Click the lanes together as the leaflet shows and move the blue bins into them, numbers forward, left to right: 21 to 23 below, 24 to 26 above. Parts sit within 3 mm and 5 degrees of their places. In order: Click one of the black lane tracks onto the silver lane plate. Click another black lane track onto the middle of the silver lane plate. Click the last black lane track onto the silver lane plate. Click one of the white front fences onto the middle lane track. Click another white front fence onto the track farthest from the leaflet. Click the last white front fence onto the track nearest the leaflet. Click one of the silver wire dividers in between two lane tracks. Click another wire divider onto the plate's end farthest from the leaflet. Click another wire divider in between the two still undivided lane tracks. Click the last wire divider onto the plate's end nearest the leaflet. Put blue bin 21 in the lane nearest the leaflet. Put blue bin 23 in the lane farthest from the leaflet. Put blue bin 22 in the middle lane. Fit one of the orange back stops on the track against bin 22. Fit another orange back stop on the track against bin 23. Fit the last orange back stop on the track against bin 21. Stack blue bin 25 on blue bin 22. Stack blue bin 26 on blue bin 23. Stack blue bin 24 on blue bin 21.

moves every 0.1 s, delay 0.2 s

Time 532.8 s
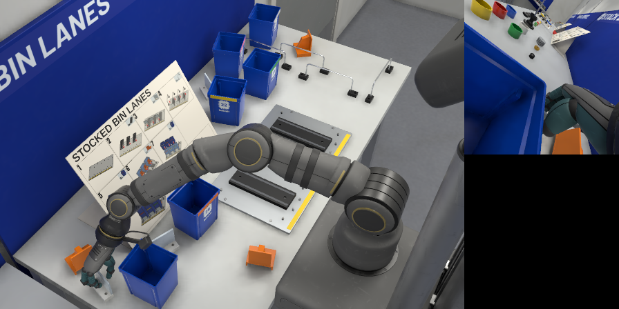C547 R424776410500600500426500432016t513524604i518552606m504555605e510693436

Ri500494499m500495500
Rt499504500i500494500m500495500
Rt499504500m500495500
Rt500499500i500501500m500495500
Rm500495500
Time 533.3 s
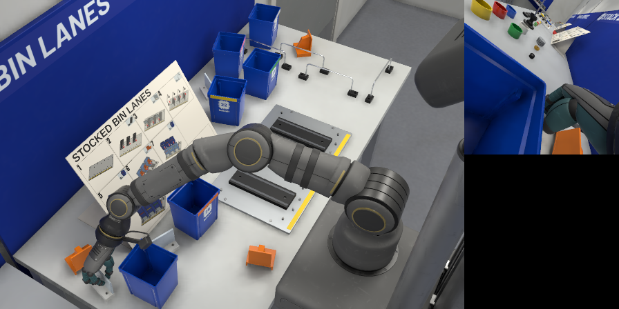C547 R424776410500600500426500432005t513529604i518544605m504548605e510693436

R500496500t501509497i499493498m500499499
R500489500t502522491i498485494m500496497
R500480500t504532485i498479490m500494495
R501472501t504530484i497478488m500491494
R501474501t505532483i496481489m500489494
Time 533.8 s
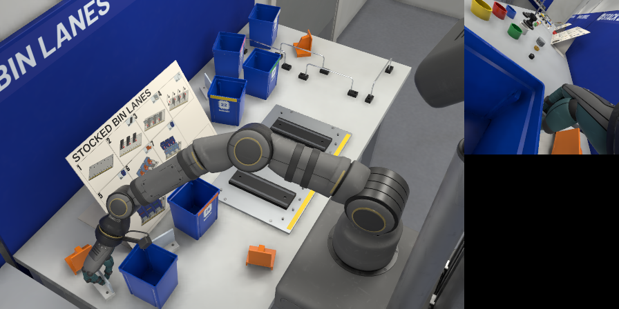C547 R424775410500600500426500432001t513531604i518543606m504545605e511692436

Rt506531484i497480489
hold
Ri497479489
hold
hold
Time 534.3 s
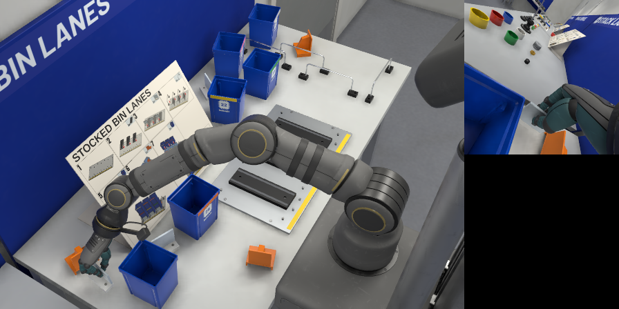C547 R424768410500600500426500433000t511531604i518542605m501544605e512687436

R501484503499502500500
R502469507499506500500
R505457516499514500500i497478488
R508455525500521500500
R512461533499528500500
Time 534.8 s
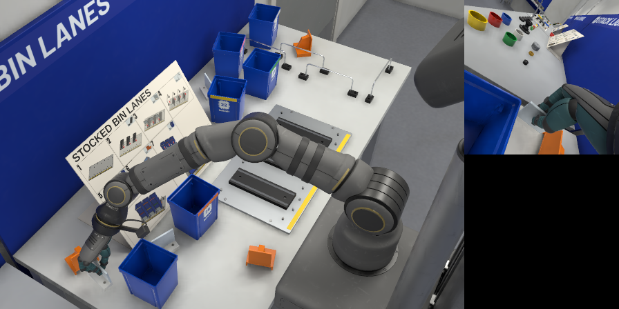C547 R424764410500600500425500434000t511532604i518542605m501544605e513684437

R513469537499531500500
R515477540499533500500
R516481541499533500500
R518483541500533500500
R520485541500532500500
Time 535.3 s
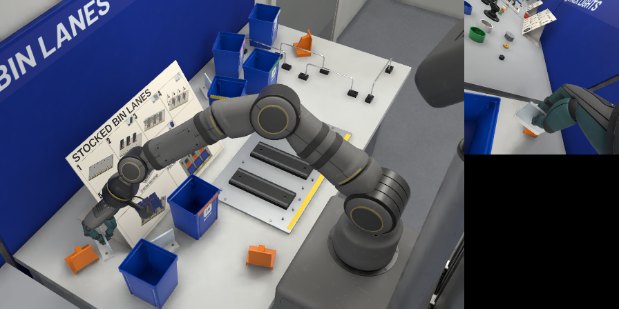C547 R428750422500600499407499464000t511531604i518542605m501544605e522667436

R522485541500532501500
R523486542500533501500
R524486542500533501500
R526487542500533501500
R527487541500533501500
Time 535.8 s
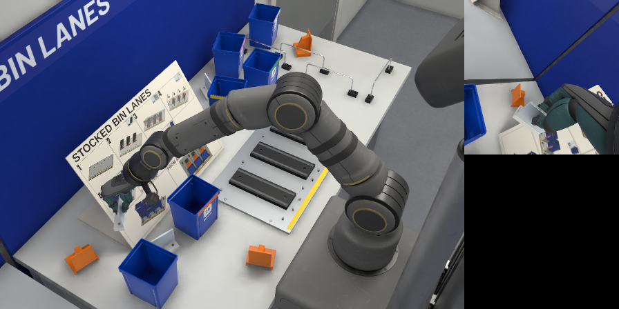C547 R436744438498600499400498509000t511531604i518542605m501544605e529655428

R529488541500533500500i497477487m503489494
R530489540500533500500
R532490539500533500500
R534492538501533500500
R535493538501533501500
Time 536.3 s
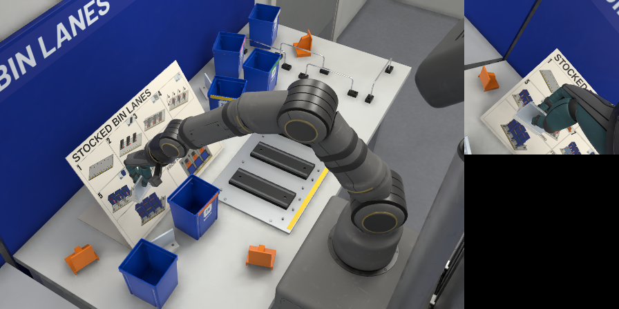C547 R447739454496600499415498552000t511531604i518542605m501544604e532650416

R537494537501533500500
R538495536501533500500
R539496534501533500500
R540498532501533500500
R541499531501533500500
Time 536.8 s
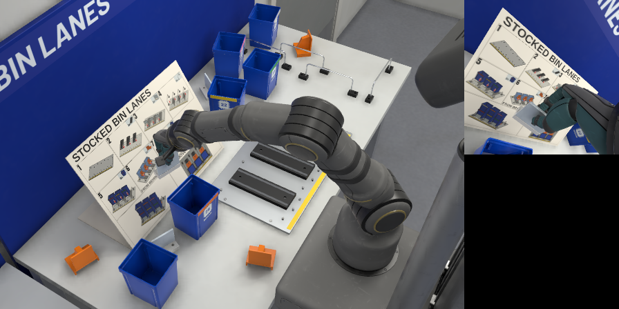C547 R462736469495600500447497584000t511531604i518542605m501544605e532650405

R542500530501533500500
R543501528501533500500
R544503526501533500500
R544505524501533499500
R545506523501533499500
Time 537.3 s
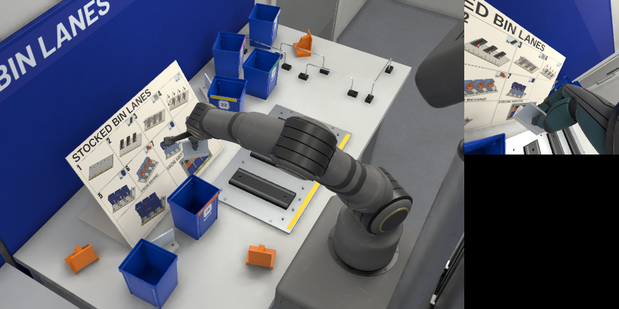C547 R478736481495600503489496599000t511531604i518542605m501544605e529654399

R545507522501533499500
R545508520501533500500
R545509518502533500500
R544510516501532500500
R544511515501533499500
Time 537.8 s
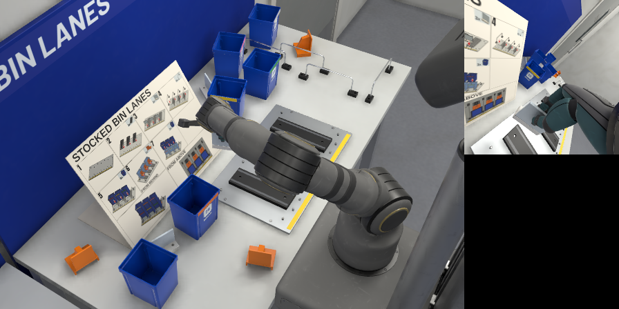C547 R496738490497600506535495594000t511531604i518542605m501544605e522661397

R544512513501533499500i497476486m503488493
R544514511501533499500
R543515510501533500500
R542516508501533500500m500491495
R541516507501533500500m499492496
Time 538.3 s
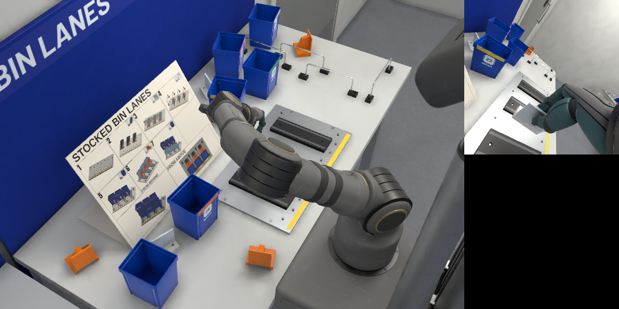C547 R514743495501600509572494569000t511531604i518541605m504544605e516668402

R540517506501532499500
R540518504500532499500m500490495
R538519503500532499500
R537519502500533499500
R535520501501533499500
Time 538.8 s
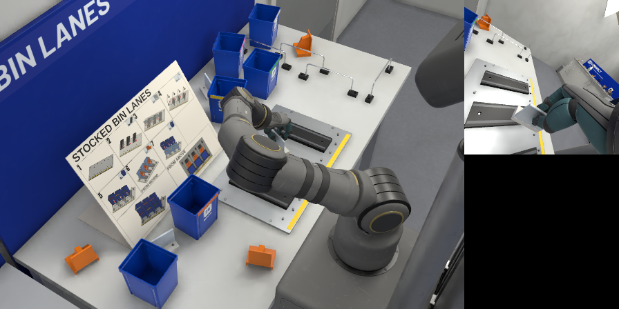C547 R530750498505600509595493530000t511531604i518541605m504545605e511676411

R534521501501533499500
R533522500500533499500t508530484e499522535
R532522500500533500500e502521536
R529521499500532500500e504521536
R527521499500531500500
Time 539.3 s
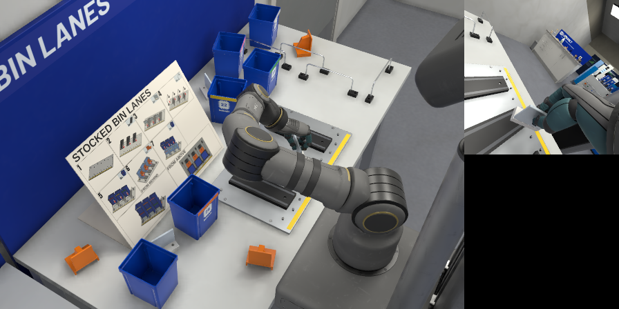C547 R545758498510599506598491485000t510532604i518541605m505545606e509684424

R523519498500527499500t509530484
R519517499500523499500
R512514499500515499500
R506512500
R502509500
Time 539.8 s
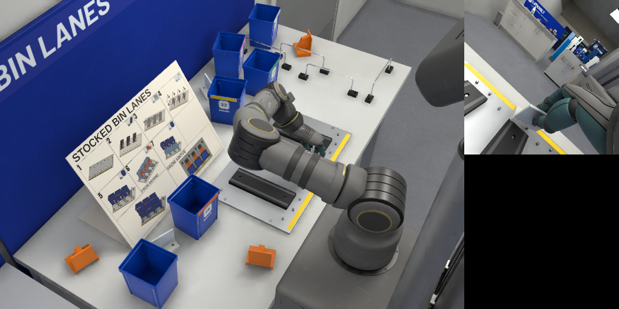C547 R555766497512599502584491447000t510531604i518541605m505545605e511691438

R500506500t510531484m499489494
hold
R500502500
hold
hold
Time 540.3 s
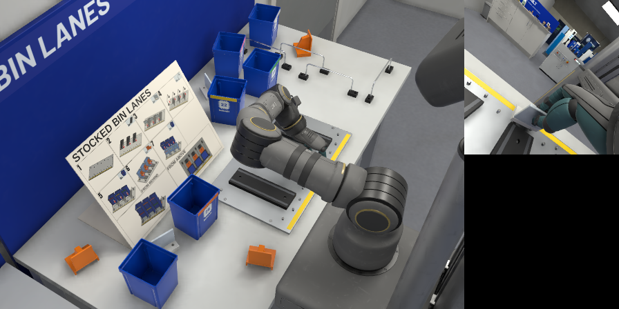C547 R557770497513599501580490441000t511531604i518541605m504545605e512694440

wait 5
R500500500
Rt511531484m500488493
hold
hold
R500500500499505502500
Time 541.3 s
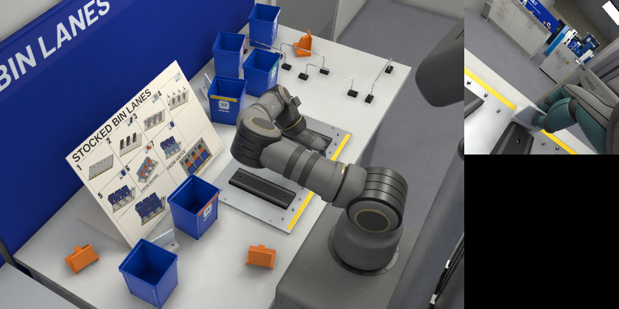C547 R557770497513599501580490441000t511531604i518541605m503545605e512694440

R500500500498509503500
R500500501497513503500
R500500501496514503500t507532483m502493496
hold
R500501500498506502500
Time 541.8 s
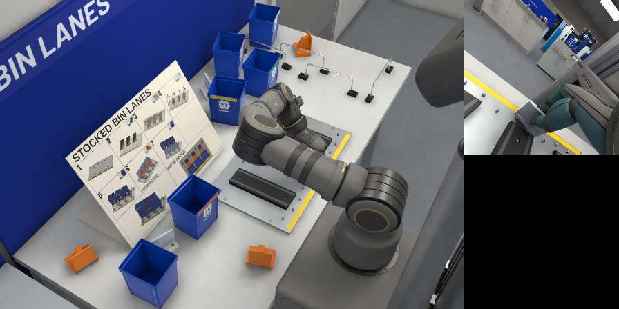C547 R557771497510599499576491435000t514530605i518541605m502541603e514694443

hold
hold
Rt505532483
hold
hold
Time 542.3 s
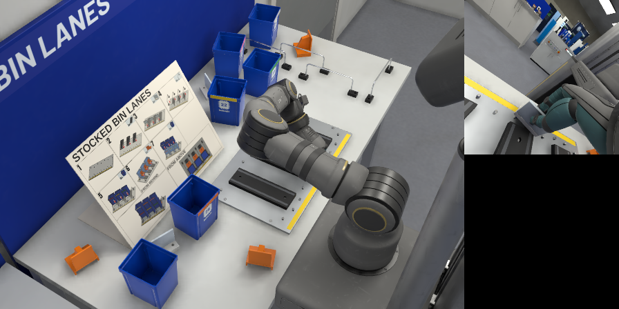C547 R556771497508600495570491429000t514530605i518541605m502541603e516694447

R500499500501496500500
R500499500502493501500
R500499500503489501500
R500500499503488501500
R500500499503488501500
